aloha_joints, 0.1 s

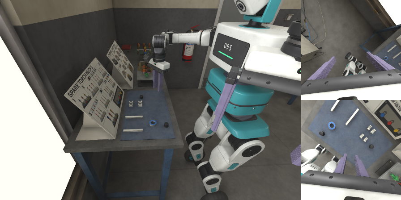R joints 80 42 -77 116 -94 99 44, 398 -158 130, 0 -1 -100, 48 -88 0, 32. L joints 156 79 -121 117 -63 114 -89, 306 378 322, 0 0 -100, 76 -65 0, 128. Torso joints 382. Base. Camera 532 523 542, -11 -80 -59, -99 13 1
[2.715, 1.371, -2.107, 2.048, -1.101, 1.995, -1.561, 1.00, 1.394, 0.731, -1.343, 2.016, -1.643, 1.733, 0.770, 0.25, 0.382, 0.000, 0.000, 0.000]

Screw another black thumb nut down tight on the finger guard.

[2.719, 1.368, -2.104, 2.044, -1.096, 1.999, -1.561, 1.00, 1.390, 0.593, -1.374, 1.990, -1.674, 1.717, 0.800, 0.25, 0.380, 0.000, 0.000, 0.000]
